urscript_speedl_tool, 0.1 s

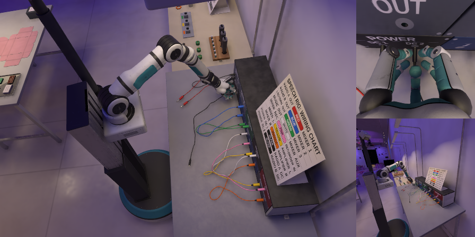R 185 1326 1011, 62 78 6, -58 50 -64, 30, tips 0 -24 147, 23 -8 147, 13 18 146, 12 -17 93, -21 -6 146. Base. Camera 2225, -11 84 53, 99 13 0

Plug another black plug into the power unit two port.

speedl(in_tool([-0.032, 0.038, -0.002, 0.05, 0.09, 0.08]), a=5)
rq_move(207)
set_thumb([0.000, 0.000, 0.000])
set_index([0.000, 0.000, 0.000])
set_middle([0.000, 0.000, 0.000])
set_ring([0.000, 0.000, 0.000])
set_little([0.000, 0.000, 0.000])
set_base([0.000, 0.000, 0.00])
